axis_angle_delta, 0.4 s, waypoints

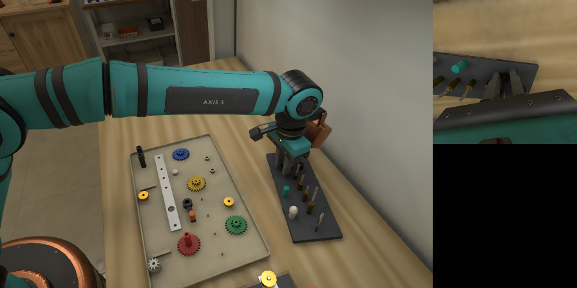R 914 94 829, -1 0 -100, -26 97 0, 22. Camera 673 -363 1381, 10 72 -69, 98 -18 -4

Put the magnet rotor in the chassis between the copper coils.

position: -2.6 -1.3 3.9; rotation: 0.09 -0.39 -0.91 1.1; gripper: 2.7
